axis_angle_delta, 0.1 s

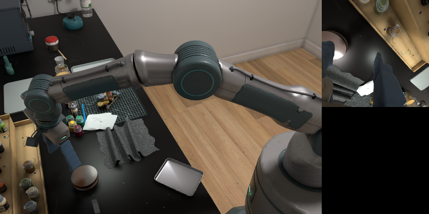R 771 249 71, 20 -6 -98, 94 -28 21, 90. Camera 244 672 760, 28 -70 -66, -93 -38 0

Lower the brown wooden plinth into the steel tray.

position: -2.3 0.5 0.4; rotation: -0.01 0.02 1.00 4.0
